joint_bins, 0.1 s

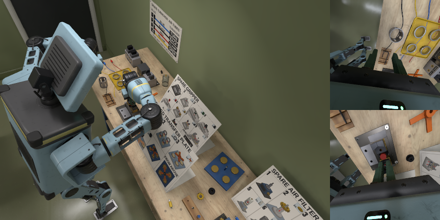R joints 108 9 -98 87 -85 83 5, 456 14 115, 0 0 -100, 95 -31 0, 8. L joints 106 66 -85 117 94 -96 -51, 401 325 172, 1 0 -100, 98 -21 1, 41. Torso joints 494. Base. Camera -39 -719 1170, 45 42 -79, 73 -68 6

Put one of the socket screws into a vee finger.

128 128 128 128 128 128 128 0 128 128 128 128 128 128 128 96 128 128 128 128
